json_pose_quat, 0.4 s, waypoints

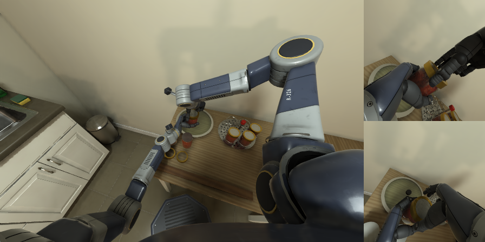R 526 -178 243, 0 0 -100, 70 -72 0, 88, tips 15 -5 125, 24 98 125, 6 99 125, -10 41 65, -22 39 59. L 521 -198 185, 0 -100 -7, -100 0 0, 49, tips 14 -15 124, 21 -80 125, 4 -78 125, -12 -80 122, -28 -85 109. Base. Camera 108 -19 742, 60 -14 -79, -23 -97 0
{"right": {"position": [0.526, -0.178, 0.243], "rotation": [0.001, 0.926, 0.376, -0.001], "gripper": 0.088, "thumb": [0.015, -0.005, 0.125], "index": [0.024, 0.098, 0.125], "middle": [0.006, 0.099, 0.125], "ring": [-0.010, 0.041, 0.065], "little": [-0.022, 0.039, 0.059]}, "left": {"position": [0.521, -0.198, 0.185], "rotation": [0.483, 0.517, -0.515, 0.484], "gripper": 0.049, "thumb": [0.014, -0.015, 0.124], "index": [0.021, -0.080, 0.125], "middle": [0.004, -0.078, 0.125], "ring": [-0.012, -0.080, 0.122], "little": [-0.028, -0.085, 0.109]}, "base": [0.000, 0.000, 0.000]}

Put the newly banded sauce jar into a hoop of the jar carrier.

{"right": {"position": [0.524, -0.178, 0.244], "rotation": [-0.002, 0.715, 0.700, -0.001], "thumb": [0.015, -0.006, 0.125], "index": [0.023, 0.098, 0.126], "middle": [0.007, 0.098, 0.125], "little": [-0.021, 0.039, 0.059]}, "left": {"position": [0.521, -0.198, 0.186], "rotation": [0.483, 0.518, -0.516, 0.483], "gripper": 0.034, "thumb": [0.018, -0.026, 0.123], "index": [0.021, -0.073, 0.125], "middle": [0.004, -0.077, 0.125], "ring": [-0.013, -0.078, 0.121], "little": [-0.026, -0.084, 0.109]}}
